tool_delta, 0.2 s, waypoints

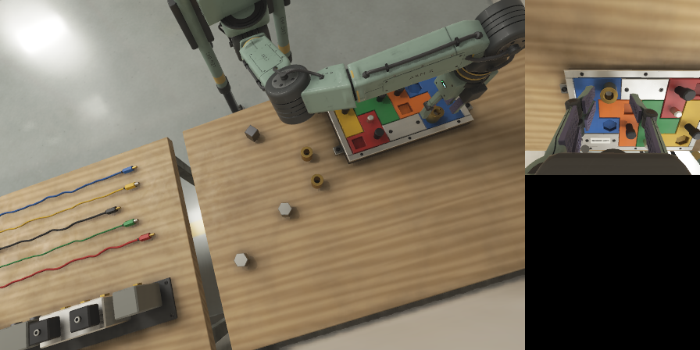R 325 680 361, 0 100 0, -96 0 -29, 56. Base. Camera 769, -16 94 29, 99 16 0

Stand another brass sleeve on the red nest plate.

R510534480500500500500 B500500500
